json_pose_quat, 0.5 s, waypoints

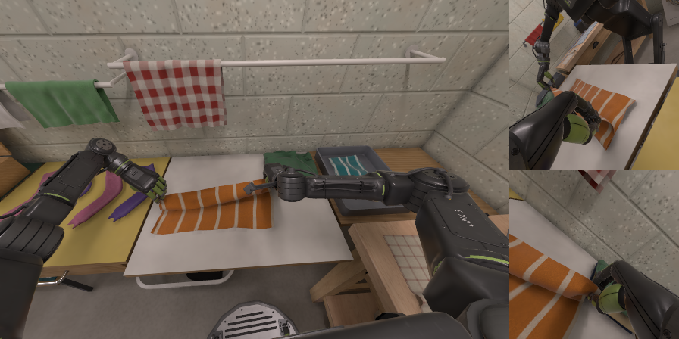R 508 -119 95, 25 1 -97, 97 2 25, 0, tips 14 44 123, 22 56 125, 4 54 124, -13 50 122, -27 52 109. L 512 290 73, 0 -16 -99, 52 84 -14, 0, tips 15 -48 121, 22 -55 125, 4 -57 125, -12 -52 121, -28 -54 109. Base. Head -8 45. Camera 105 -11 587, 70 -10 -71, -14 -99 0
{"right": {"position": [0.508, -0.119, 0.095], "rotation": [0.085, 0.695, 0.708, 0.091], "gripper": 0.000, "thumb": [0.014, 0.044, 0.123], "index": [0.022, 0.056, 0.125], "middle": [0.004, 0.054, 0.124], "ring": [-0.013, 0.050, 0.122], "little": [-0.027, 0.052, 0.109]}, "left": {"position": [0.512, 0.290, 0.073], "rotation": [0.024, 0.269, 0.960, -0.077], "gripper": 0.000, "thumb": [0.015, -0.048, 0.121], "index": [0.022, -0.055, 0.125], "middle": [0.004, -0.057, 0.125], "ring": [-0.012, -0.052, 0.121], "little": [-0.028, -0.054, 0.109]}, "base": [0.000, 0.000, 0.000], "head": [-0.139, 0.785]}

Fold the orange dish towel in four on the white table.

{"right": {"position": [0.468, -0.113, 0.075], "rotation": [0.085, 0.695, 0.708, 0.090], "thumb": [0.018, 0.058, 0.117], "index": [0.021, 0.047, 0.122], "middle": [0.005, 0.051, 0.123], "ring": [-0.013, 0.051, 0.122], "little": [-0.028, 0.052, 0.109]}, "left": {"position": [0.488, 0.291, 0.061], "rotation": [0.026, 0.398, 0.914, -0.068], "thumb": [0.017, -0.057, 0.117], "index": [0.021, -0.047, 0.121], "middle": [0.005, -0.053, 0.123], "little": [-0.028, -0.055, 0.109]}, "head": [-0.142, 0.786]}
